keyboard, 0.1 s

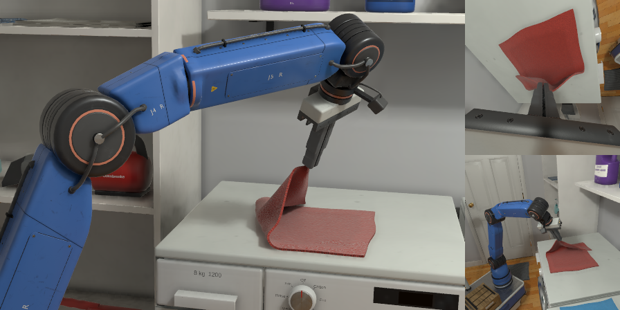R 161 306 1382, -18 86 48, -70 23 -67, 2. Camera 1319, 0 21 98, 100 -1 0

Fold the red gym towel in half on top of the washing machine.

> d15 f3 s10 i2 e1 j3
